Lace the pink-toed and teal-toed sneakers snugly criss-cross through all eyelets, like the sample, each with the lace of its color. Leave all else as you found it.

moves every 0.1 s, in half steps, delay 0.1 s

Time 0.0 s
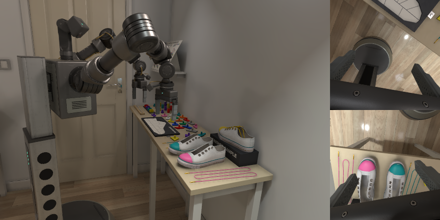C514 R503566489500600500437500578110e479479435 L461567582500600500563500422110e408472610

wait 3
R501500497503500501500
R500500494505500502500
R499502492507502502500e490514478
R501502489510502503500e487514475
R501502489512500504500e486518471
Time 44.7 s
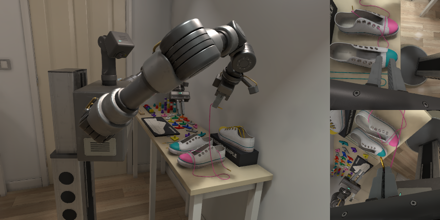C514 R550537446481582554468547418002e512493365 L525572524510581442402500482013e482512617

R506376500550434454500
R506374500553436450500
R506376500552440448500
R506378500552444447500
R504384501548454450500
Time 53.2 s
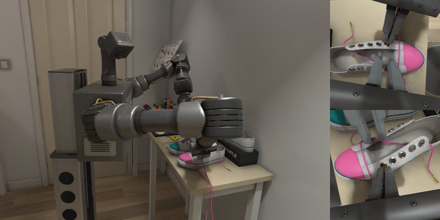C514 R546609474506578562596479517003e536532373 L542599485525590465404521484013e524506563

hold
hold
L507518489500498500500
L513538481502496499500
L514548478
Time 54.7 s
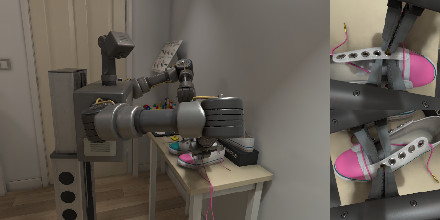C514 R546609474506578562596479516003e536532373 L545610480526590466404521482012e529514556

hold
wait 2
R500502500500500500510
R500502500500500500509 L500500500498500501509
hold
hold
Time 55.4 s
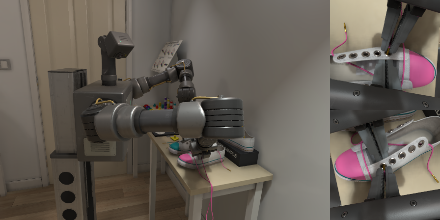C514 R546609473506578562596479517012e536532372 L545610480526590466404521482003e529514556

R501500502
hold
R500498500
R498492494
R501476485e488478483 L499504503506496504500
R507456470e478464472 L496510508513488513500
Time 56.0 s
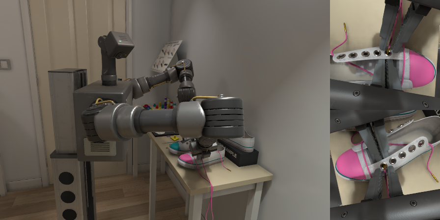C514 R546608473506578562596479517012e536532372 L545610480526590465404521482003e529515557

R518438460e469452464 L493514511522482522509
R528426452e464456455 L491512511534478531500
R532430457e466460463 L490508514539478535500
R527446468 L489502517539478535500
R516470484 L491500516530484526500
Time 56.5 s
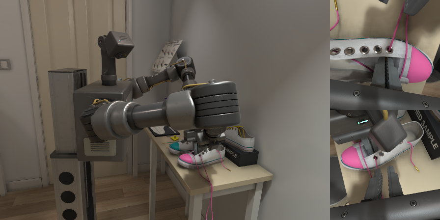C514 R551593463507578562596479516012e529522364 L544613483509599490405505470004e529511544

R507486496
hold
L499500503500500500500
hold
hold
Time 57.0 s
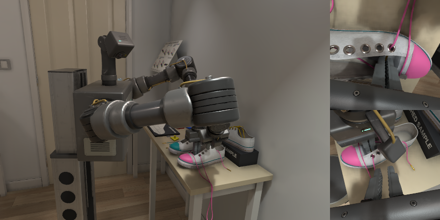C514 R553591462506578562596479516012e527520362 L543613484500600500406501465003e529510536

hold
hold
hold
hold
hold
hold
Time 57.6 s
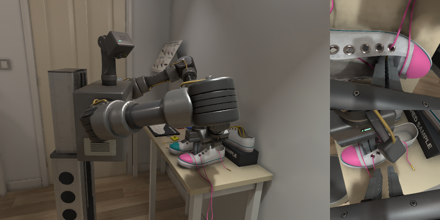C514 R553591462506578562596479516012e527520362 L543613484500600500406501466004e529510536

hold
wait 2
R502496495501510510500 L498500501500500500490
R504490488501522521500 L501500502503500501500
R507480478500542538500 L504498505515500506500
R507472470499556553500 L510492511529500511500
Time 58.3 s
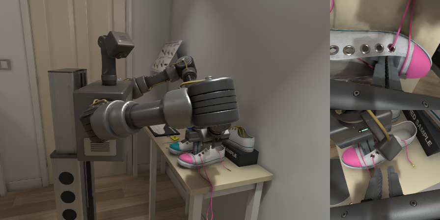C514 R553590461505578562598485510012e527520361 L543613484500600501406500466003e529510536

R511468465500568561500 L516486516541498514500
R511468463499570564500 L525480517541496516500
R511470463497572565500e485490486 L531480517529494511500
R511468465496572563500e485488488 L537484517515490506500
R512468466494572563500e488490489 L540490518504486501500
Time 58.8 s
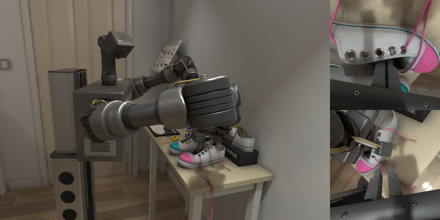C514 R556583453499580560585532459012e523518357 L547609487489596527407500464003e526510516

R512466466494572563500e490494491 L543496519502486499500
R511470463492572564500e492494494 L543500519502494499500
R510468461490574563500 L541504520499504498500e508516506
R511468463488574563500 L544502519494512496500e510512518
R511466465487574561500 L548500517487516494500e513506532
